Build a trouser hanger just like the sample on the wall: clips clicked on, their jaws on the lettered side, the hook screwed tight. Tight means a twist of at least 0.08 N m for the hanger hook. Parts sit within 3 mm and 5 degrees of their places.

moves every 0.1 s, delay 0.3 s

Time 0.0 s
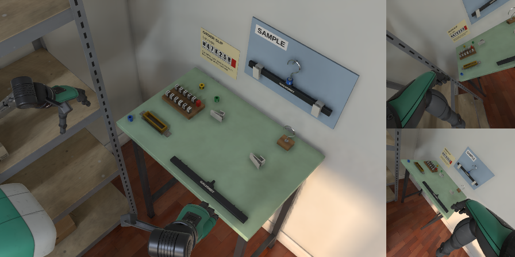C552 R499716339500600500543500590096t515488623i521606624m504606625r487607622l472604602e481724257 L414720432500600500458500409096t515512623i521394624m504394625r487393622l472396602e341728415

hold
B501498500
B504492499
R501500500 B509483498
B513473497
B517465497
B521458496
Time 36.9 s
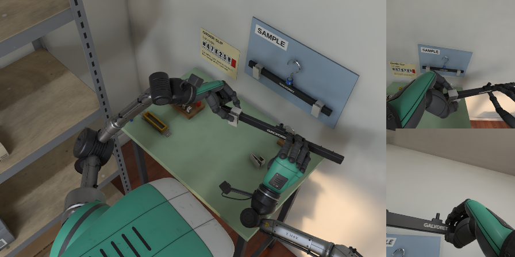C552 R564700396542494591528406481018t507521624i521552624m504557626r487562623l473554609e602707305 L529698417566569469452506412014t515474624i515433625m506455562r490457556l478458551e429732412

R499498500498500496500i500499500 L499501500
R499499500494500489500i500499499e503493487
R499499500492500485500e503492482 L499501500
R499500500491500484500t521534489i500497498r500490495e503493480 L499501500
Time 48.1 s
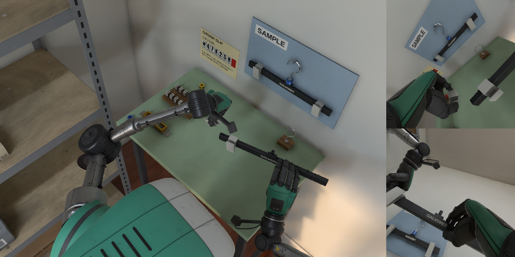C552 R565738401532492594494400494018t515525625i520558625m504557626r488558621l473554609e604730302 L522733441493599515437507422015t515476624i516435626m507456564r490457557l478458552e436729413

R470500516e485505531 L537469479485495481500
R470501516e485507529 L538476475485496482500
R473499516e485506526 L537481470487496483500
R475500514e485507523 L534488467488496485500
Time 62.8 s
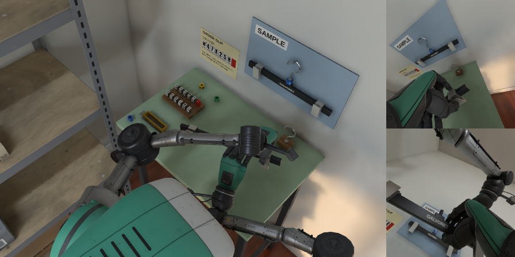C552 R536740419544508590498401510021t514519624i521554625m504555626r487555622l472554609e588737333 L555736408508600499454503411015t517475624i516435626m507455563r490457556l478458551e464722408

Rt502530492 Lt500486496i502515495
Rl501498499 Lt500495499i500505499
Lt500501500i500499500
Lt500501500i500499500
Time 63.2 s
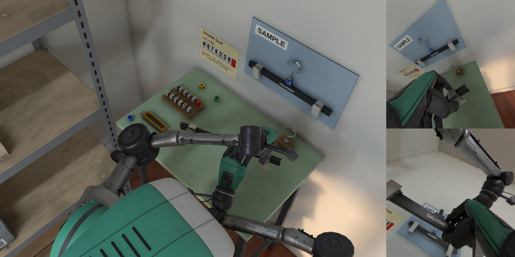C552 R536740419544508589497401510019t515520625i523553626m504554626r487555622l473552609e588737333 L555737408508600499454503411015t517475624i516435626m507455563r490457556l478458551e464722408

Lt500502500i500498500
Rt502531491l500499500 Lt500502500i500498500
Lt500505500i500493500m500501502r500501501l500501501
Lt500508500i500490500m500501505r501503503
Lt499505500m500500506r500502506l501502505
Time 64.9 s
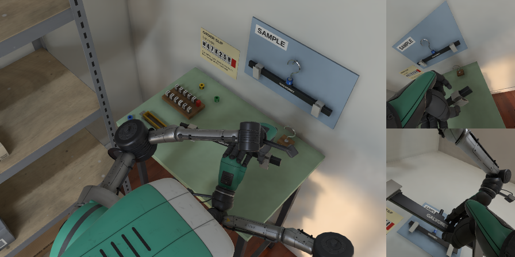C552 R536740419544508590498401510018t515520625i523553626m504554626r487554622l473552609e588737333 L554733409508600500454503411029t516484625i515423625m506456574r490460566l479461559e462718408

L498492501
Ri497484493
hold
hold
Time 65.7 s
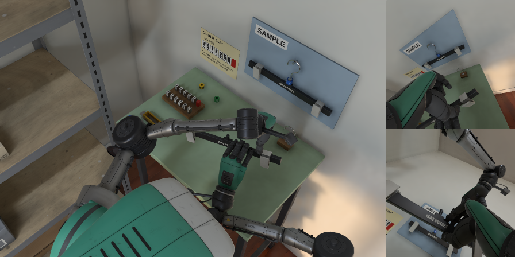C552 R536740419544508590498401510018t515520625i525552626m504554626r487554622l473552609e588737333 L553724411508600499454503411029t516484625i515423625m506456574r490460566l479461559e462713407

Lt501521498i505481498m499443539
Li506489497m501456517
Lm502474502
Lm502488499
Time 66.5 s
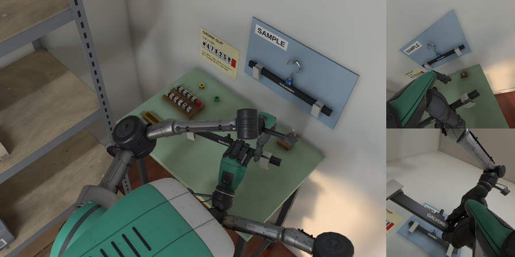C552 R536740419544508590498401510018t515520625i521553626m504554626r487554621l472551609e588737333 L553724411508600499454503411096t516512623i523398625m506396625r490460566l479461559e462713407

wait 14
Rt501531491i499484493m501493496r501497499
hold
hold
hold
hold
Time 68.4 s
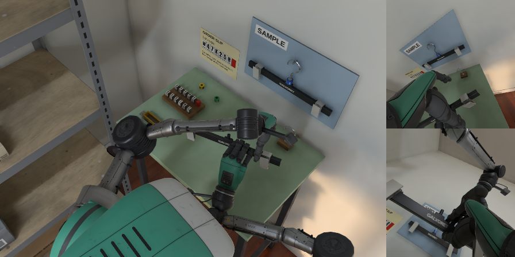C552 R536740419544508590498401510018t515520625i522553626m504554626r487554622l472551609e588737333 L553724411508600499454503411096t516512623i523398626m506394625r490460566l479461559e462713407

Ri496483493
hold
hold
hold
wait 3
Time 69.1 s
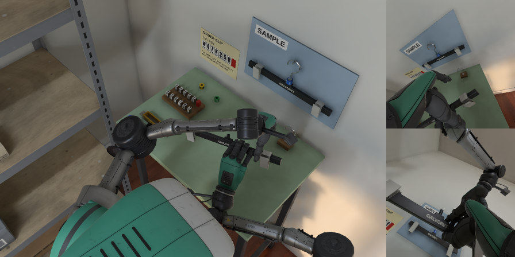C552 R536740419544508590498401510018t515520625i523553626m504554626r488555622l473552609e588737333 L553724411508600499454503411096t516512623i523398625m506394625r490460566l479461559e462713407

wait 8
Ri496482492
hold
hold
Ri499484493l501500500
hold
hold
hold
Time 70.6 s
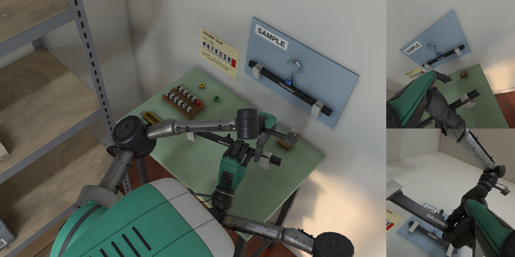C552 R536740419544508590498401510018t515520625i520553626m504554626r488554622l472551609e588737333 L553724411508600499454503411096t516512623i523398625m506394625r490460566l479461559e462713407

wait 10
Rt503531491i498483493m500494497
hold
hold
Rt502532490i493481491l499500500
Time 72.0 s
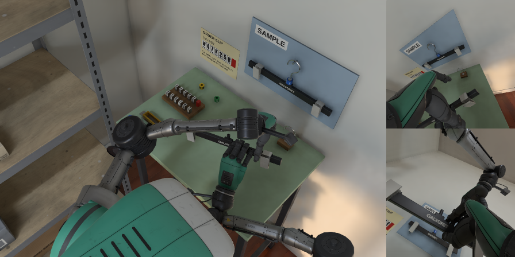C552 R536740419544508590498401510018t515520625i522553626m504554626r488555622l473552609e588737333 L553724411508600499454503411096t516512623i523398625m506394625r490460566l479461559e462713407

hold
hold
Ri496483491l500499500
hold
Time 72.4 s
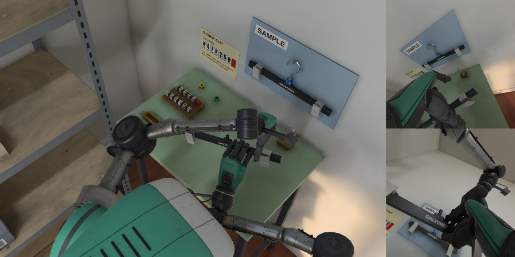C552 R536740419544508590498401510018t515519625i526551626m504554625r488555622l474552609e588737333 L553724411508600499454503411096t516512623i523397625m506394625r490460566l479461559e462713407

Ri498483492
Rt503531491i501485494l500499500
hold
hold
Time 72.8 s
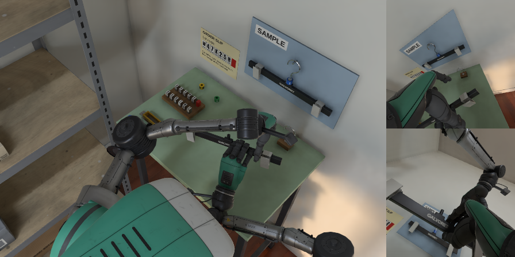C552 R536740419544508590498401510018t515521625i519554626m504554625r488554622l473551609e588737333 L553724411508600499454503411096t516512623i523397625m506394625r490460566l479461559e462713407

Ri499481492l500499499
hold
hold
hold
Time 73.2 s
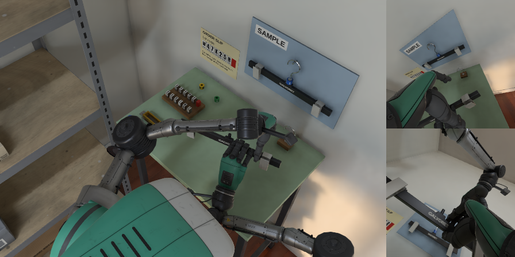C552 R536740419544508590498401510018t516521624i522555626m504554626r488554621l473551609e588737333 L553724411508600499454503411096t516512623i523397625m506394625r490460566l479461559e462713407

L499493501t499490501i500504500m500506500
L496487504t499485501i500509500m500511500
L489480509t499485501i500509500m500513500
L480477515t500487500m500512500
Rt501530491i498481492l501500500 L469478524500499501500t500487500i500507499m500512500
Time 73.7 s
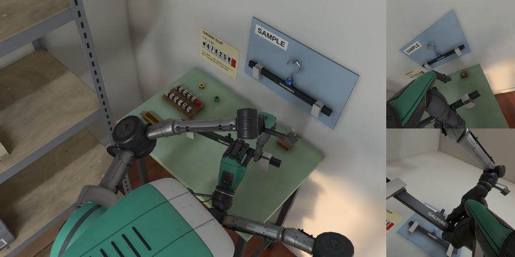C552 R536740419544508590498401510018t516521624i522554626m504554626r488554622l473550609e588737333 L552724412507600499454503411096t516510624i523399626m506395625r490460566l479461559e462713407

L461483531500498501500t500486500i500510499m500512500e469496508
L456489536500497501500t500487500i500510500m500512500e463499508
L454495537500497501500t500490500i500511500m500512500
Ri500482493l500501500 L453502537500497501500t500498500i500512500m500511500
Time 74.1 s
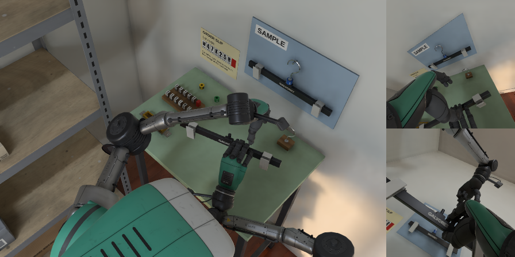C552 R536740419544508590498401510018t516521624i521554626m504554626r488554622l473550609e588737333 L545715418507600500455503411066t515491624i523409626m506411625r490460566l479461559e457710409

L454510536500497502500t500499500i500510500m500505500
L455515536500496502500t500498500i500505500m500503500
L456520535500496502500t500499500i501500500
Rt501530491i504483493r500499500l499501500 L456523534500496501500t501492498i500503499m500505499r500500498l500500499e460514497
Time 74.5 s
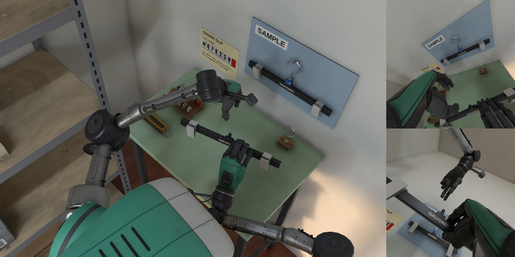C552 R536740419544508590498401510018t515521624i518555626m504554626r488554621l473550609e588737333 L526713433506600500459502409039t515479624i523423625m506426625r490460566l479461559e441712412

L455523533500497501500t500499500i500501500m500501500r501500500l500501500e460513495
Ri502482493 L454524533500497501500t500493498i499505499m500503499r500500499l500500499e462513493
Ri497481492r501496499 L454526533500497501500t500503501i500500501m500498501r500500501l500500501e465513491
L455524533500496501500
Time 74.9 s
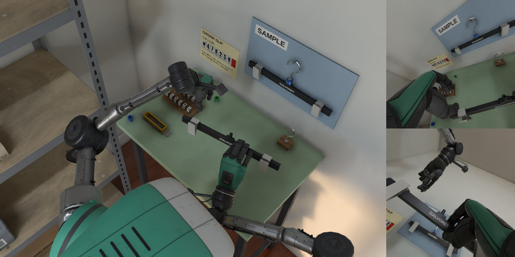C552 R536740420544508590498401510018t515521624i518555627m504554626r488553621l473551609e588737333 L508721447504600500463501407032t515477624i524428625m506430625r490460566l479461559e425718412

L455525533500496501500t500504501
L455526533500496501500i500499500
L455525534500496501500
Rt503533490i493484492m500495498l501499500 L455526532500496502500
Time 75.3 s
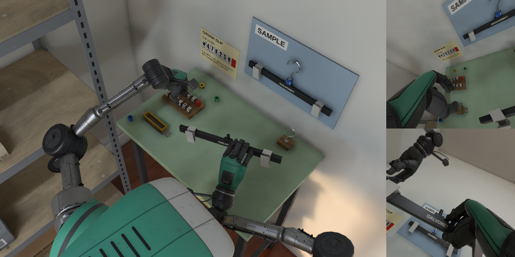C552 R536739420544508590498401510018t514520625i526552626m504554625r488555623l473553609e588737333 L488731461503600500468501405030t515475624i523430626m506430625r490460566l479461560e410723408

L456527529
L457531524501497501500
Rt504532490i498485493r500495498l499500500 L458535518501496501500
L461540510
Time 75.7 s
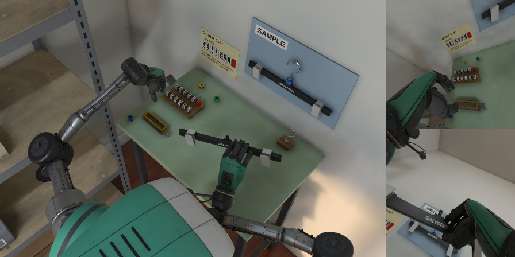C552 R536740419544508590498401510018t514519625i525551626m504554625r488555623l473553609e588737333 L470742475501600499473500404032t515477624i523429626m506429626r490460566l479461560e401727404

L464543504500498500500
Ri502484494m501494497 L470543500
L477539499
L486533499
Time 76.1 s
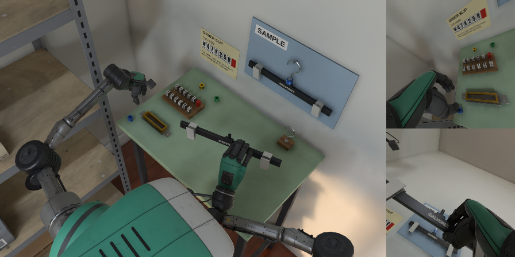C552 R536740419544508590498401510018t514521624i517554626m504554626r488553622l473553609e588737333 L452757483500600500477500403032t515477624i523429626m506429626r490460566l479461560e392730398

Rt502529491i502481492l500499500 L492526500
L496517500
Rt501529491i498480491 L499510500
Rt501532491i492482491 L500504499
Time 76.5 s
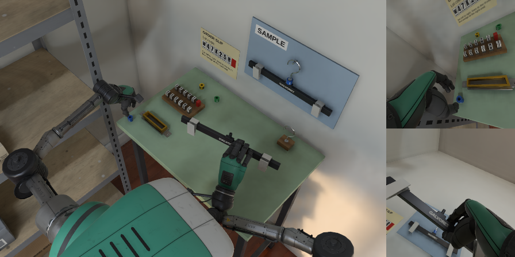C552 R536740419544508590498401510018t516522624i518556627m504555626r488553622l473553609e588737333 L442773483500600500478500403032t515477624i523429626m506429626r490460566l479461560e385731392

hold
Ri495483492l501499500
Ri498484493r501495498
Ri499485494
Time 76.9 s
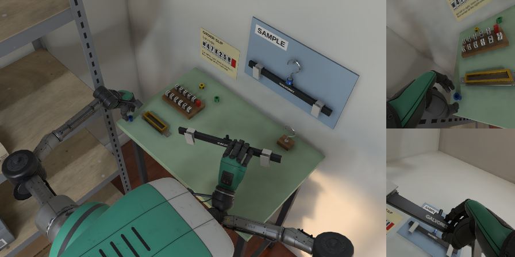C552 R536740419544508590498401510018t515519624i525552626m504554626r488555623l472552609e588737333 L441778483500600500478500402032t515477624i523429626m506429626r490460566l479461560e385731391

hold
Ri495483492
Rt503531491i500483493
L501500500
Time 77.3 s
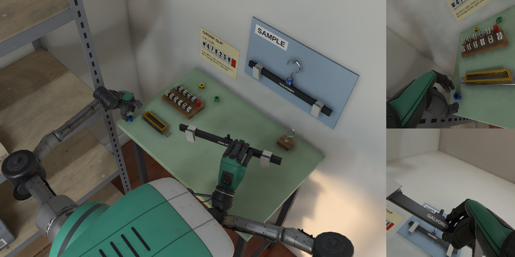C552 R536740419544508590498401510018t514520624i524552626m504554626r488554623l473552609e588737333 L441778483500600500478500402032t515477624i523429626m506429626r490460566l479461560e385731391

L501503501e501498501
L501507502e501498502
L502511502501500500500
L502515502
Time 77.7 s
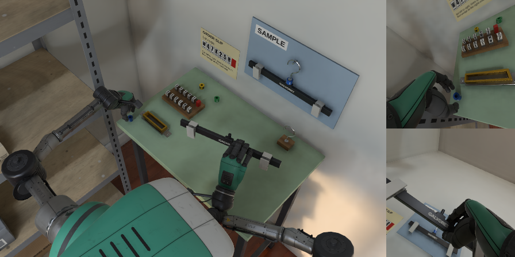C552 R536740419544508590498401510018t515521624i519554626m504554626r488553622l473551609e588737333 L441778483500600500478500402032t515477624i523429626m506429626r490460566l479461560e385731391

L501511502
L500507500
hold
L500501500
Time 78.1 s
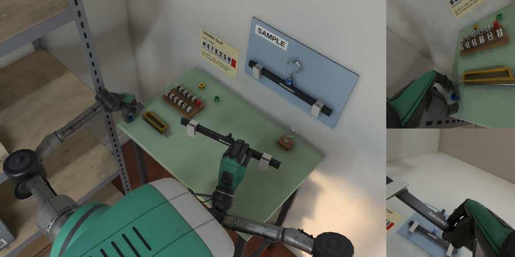C552 R536740420544508590497401510018t515521624i518555626m504554626r488553622l473551609e588737333 L442783484500600500478500402032t515477624i523429626m506429626r490460566l479461560e385732392

hold
Lt500495500i500506500m500506500
hold
Lt500495500i500506500m500506500
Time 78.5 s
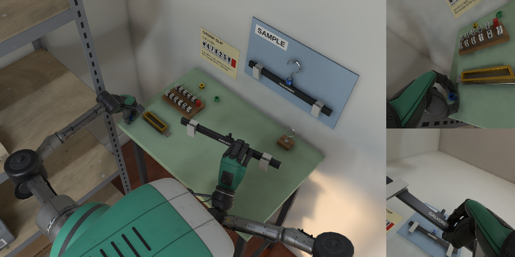C552 R536740419544508590498401510018t515521624i518555626m504554626r488553622l473551609e588737333 L442785484500600500478500402032t515477624i523429626m506429626r490460566l479461560e386732392

Rt501530491r500497499l499499500 Lt500496500i500506500m500506500
Lt500496500i500506500m500506500
Lt500496500i500506500m500506500
Lt500501500i500507499m500501499
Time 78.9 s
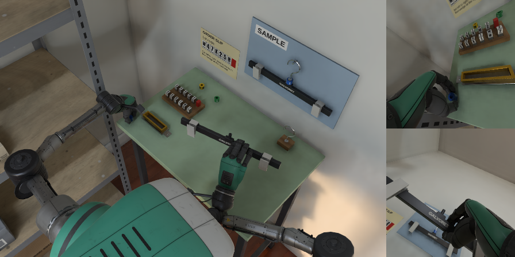C552 R536740419544508590498401510018t515521624i518555626m504554626r488553622l473551609e588737333 L442785484500600500478500402022t515472624i523435626m506435626r490460566l479461560e386732392

Li500507500
Lt500495499i500502499m500503499
Lt501488497i499501498m500506498r500500498l500500498
Lt501489498i499500499m500505499r500500497l501500497
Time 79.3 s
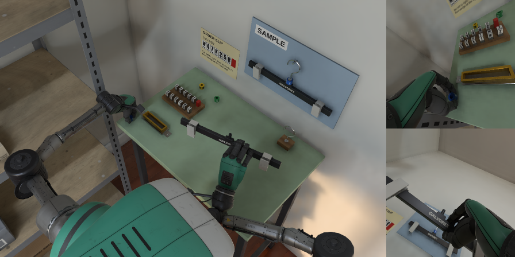C552 R536740419544508590498401510018t515521624i518555626m504554626r488553622l472551609e588737333 L442785484500600500478500402015t515471625i524442626m506440626r490460566l479461560e386732392

Lt501490497i499502499m500505498
Li500504499m499506497r500500497l501499497
Lt500491497m499507497r500500497
Rt501530491i501482493l501499500 Ll500500498
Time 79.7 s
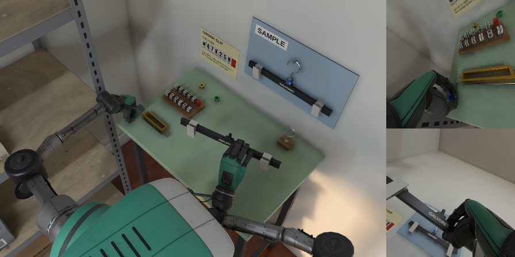C552 R536740419544508590498401510018t515521624i518555626m504554626r488553622l472551609e588737333 L442785484500600500478500402012t516469624i523443625m507440626r490460564l479461558e386732392

Lt499490498r500500497l500500498
Li499503499l500500498
Rt501530491i503481492l500499499 Lt499490497m500507497r500499497l500499498
Lm500508497l500499498
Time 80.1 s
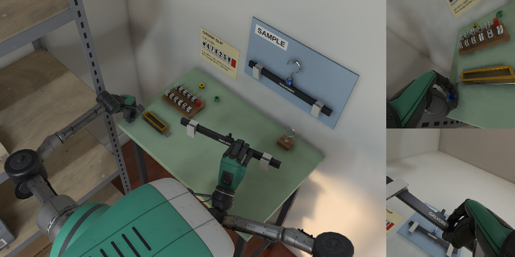C552 R536740419544508590498401510018t515521624i517555626m504554626r488553622l473551609e588737333 L442785484500600500478500402011t516469624i524444625m506440625r490460561l479460555e386732392

Lt499489497r500499498
R502499499l499501500 L500496499l500499498
R505499497501499499500 L500490499t499489497r499499499
R510499493502499497500i500483493r500496498 L502479499m500509496
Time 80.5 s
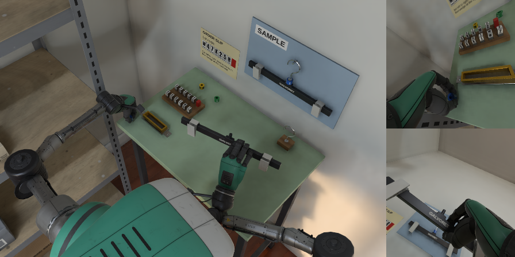C552 R536740419544508590498401510018t514521624i519555626m504554626r488553622l473550609e588737333 L442785484500600500478500402011t516468624i524444625m506440626r490459558l479459553e386732392

R516498490503499496500e512493485 L505467497r499499499
R521498488504499495500e514491482 L511457493500501500500t499488496r500498499
R523498487505498495500e515491480 L516451489500503499500
R519499489504498496500 L521450486499504498500
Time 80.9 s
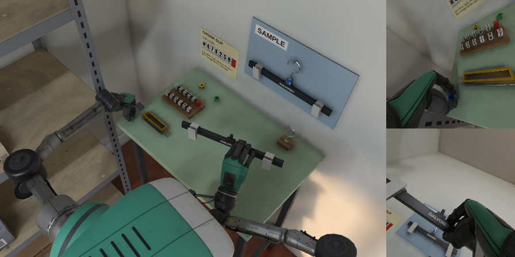C552 R538739418543506590496401509018t514521624i520554626m504554626r488554623l472550609e590737331 L442781484500600500478500402011t516468624i524444625m506440626r490458557l478459551e385731392

R514498493503499497500 L524449483499505497500
R508499496 L526450481499506497500
L526451480499506497500
L527450480499506496500
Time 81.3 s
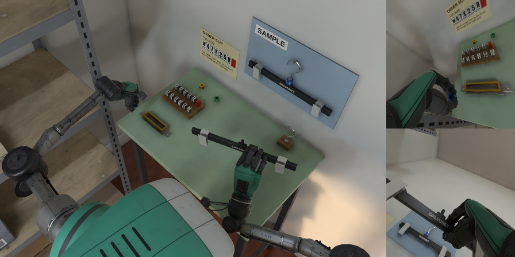C552 R547739413541498591489401503018t514521624i520554626m504554626r487554622l472551609e595734323 L448762480501600500475501403011t516468624i524444625m507440626r490457556l478458551e386729393

R500499500 L527450480499507496500
L528452481499507496500
L530455481499506497500m499510495
L534463478500506497500e520489513
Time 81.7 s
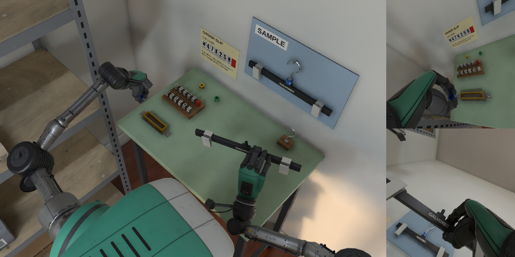C552 R549738413541496591487401502018t514521624i520554626m504554626r487554622l472551609e597733321 L460741472506600499467501406011t516468624i524444625m507440626r490457556l478458551e390726397

L538474474500506497500
L542485471499506496500
L546492468499506496500
L548497467499506496500
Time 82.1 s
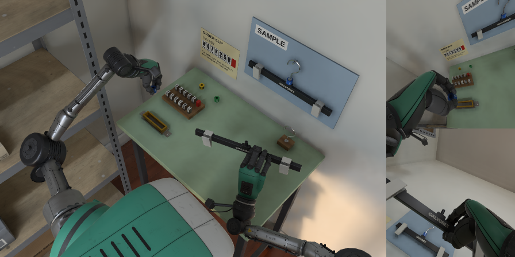C552 R549738413541496591487401502018t514521624i520554626m504554626r487554622l472551609e597733321 L472723464511599498458503409010t516468624i524444625m506440625r490457556l478458551e398723403

L549499466499506496500t498488496
L549500466499507496500e524499509
L549500466500507496500e525497508
L548499466500506496500
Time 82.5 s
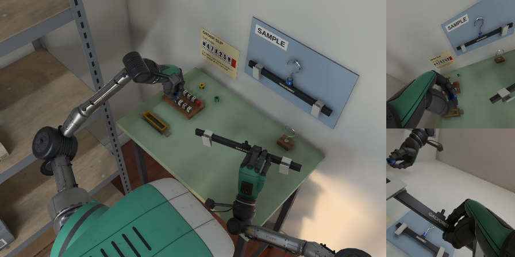C552 R549738413541496591487401502018t514521624i520554626m504554626r487554622l472551609e597733321 L491719451516599496451504413010t516468624i524444625m506441625r490457556l478458551e407722407

L549500466499505496500
L549500466499505497500
L549500466500504498500
L545502468500503498500
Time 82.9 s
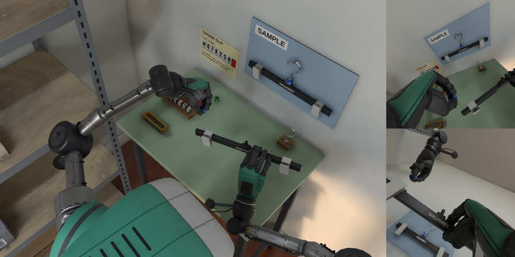C552 R549738413541496591487401502018t514521624i520554626m504554626r487554622l472551609e597733321 L512719437520598494443507418010t516468624i524445625m506441625r490457556l478458551e417721410

L539505472e531495501
Rt503530491r501495498l500501501 L529509479
L518511486
L509511493
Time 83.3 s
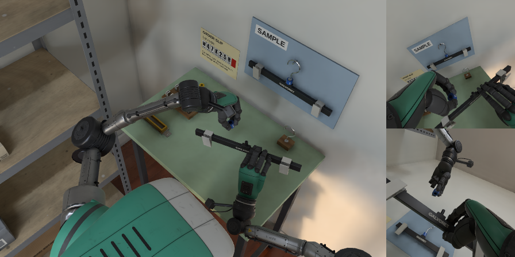C552 R549738413541496591487401502018t514521624i520554626m504554626r487554622l472551609e597733321 L532719423523597492439508421010t516468624i524445625m506441625r490457556l478458551e433720413

Rm500495498l501499500 L503510497
L501506499
L500502500t498489497i500501500m500511495
hold
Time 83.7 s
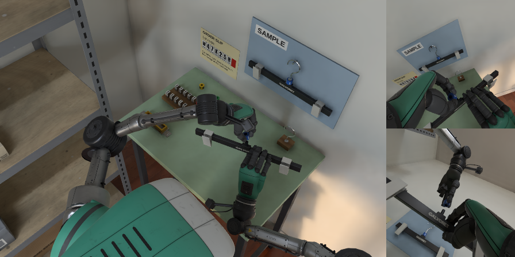C552 R549738413541496591487401502018t514521624i520554626m504554626r487553622l472552610e597733321 L541723417523597492439508421010t516468624i524445625m506441625r490457556l478458551e440720413

hold
hold
hold
hold
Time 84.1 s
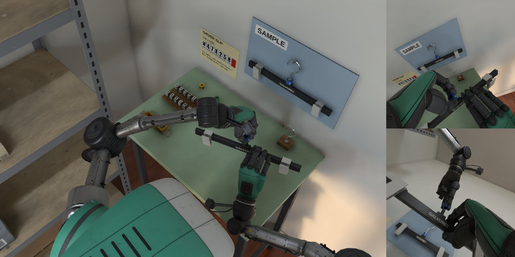C552 R549738413541496591487401502018t514521624i520555626m504555626r487553622l473551610e597733321 L541725417523597492439508421011t516468624i524444625m507441625r490457556l478458551e440721413

hold
L499501500499500499500
L498502501498499498500
L498504502498499497500
L498505502498500496500
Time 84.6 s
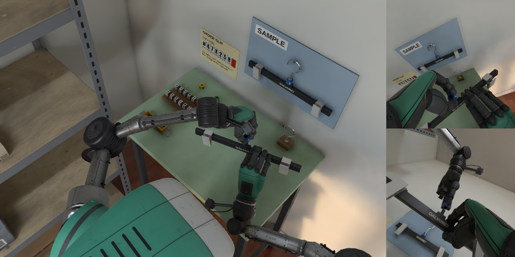C552 R549738413541496591487401502018t514521624i520555626m504555626r487553622l473551610e597733321 L541725417524597492439508421011t515469624i524445625m507441625r490457556l478458551e440721413

L499505501
L500504500
L501503499500500501500
L502502498501500503500
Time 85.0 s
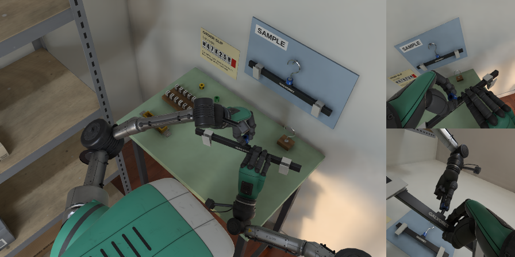C552 R549738413541496591487401502018t514521624i520555626m504555626r487553622l473551610e597733321 L541727417528595489440509421011t515469624i524445625m507441625r490457556l478458551e437724413

L503501498503500506500
L504501498505500509500
L504501498506500512500
Rm500494497l499500500 L504502498507500513500
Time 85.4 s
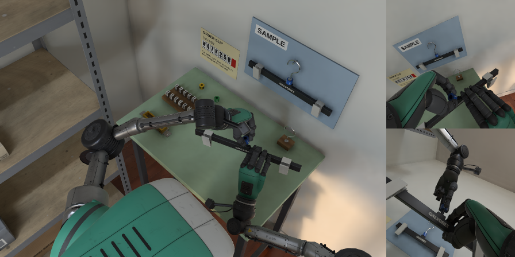C552 R549738413541496591487401502018t514521624i520554626m504555626r487553622l473551610e597733321 L541728417526596490439508421011t515469624i524445625m507441625r490457556l478458551e438724413

L503502498506500511500
L502504498504500507500
L501505499502500504500
L500505500
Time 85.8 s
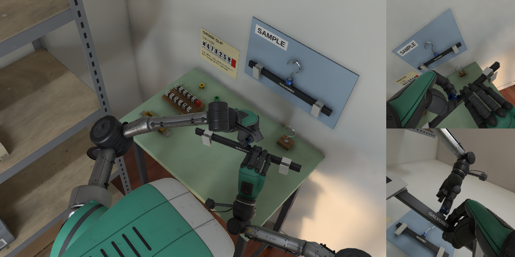C552 R549738413541496591487401502018t514521624i520555626m504554626r487553622l473551610e597733321 L542729417509600498438504421011t515469624i524445625m507441625r490457556l478458551e445719412

L500504500
hold
hold
Rt502530491m500495498l501499500
